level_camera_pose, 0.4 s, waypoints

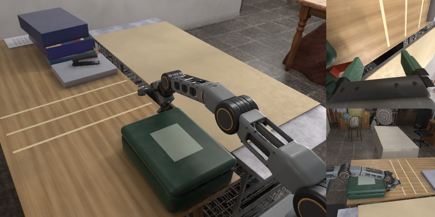R -5 711 1034, -32 81 49, -41 -58 70, 94. Camera 805, 2 59 81, 100 -3 0
R499678509468581549459442570094

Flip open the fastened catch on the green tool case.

R498680509468581549459442571094
